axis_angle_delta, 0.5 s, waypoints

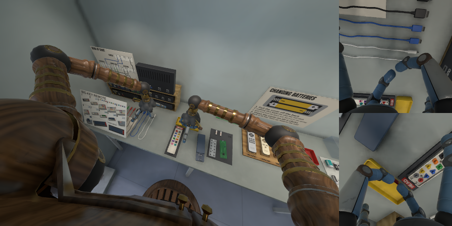R 597 46 68, -1 0 -100, 0 100 0, 15, tips 0 -17 163, 131 0 169, 0 18 164, -131 0 169. L 594 383 78, -1 0 -100, 64 77 -1, 7, tips 0 13 163, 146 0 158, 0 -13 163, -146 0 158. Base. Head 20 52. Camera 109 28 839, 58 21 -79, 34 -94 0

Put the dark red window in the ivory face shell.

right position: -2.1 6.8 -1.8; rotation: 0.78 -0.45 -0.44 0.3; gripper: 0.0; thumb: 0.0 0.4 -0.3; index: 0.0 0.0 0.0; middle: 0.1 -0.4 -0.3; ring: 0.1 0.0 0.0
left position: 0.0 0.0 0.0; rotation: -0.65 -0.63 0.41 0.5; gripper: 0.7; index: 0.0 0.0 0.0; middle: 0.0 0.0 0.0; ring: 0.2 0.0 0.1
base: 0.0 0.0 0.0
head: -0.1 0.0
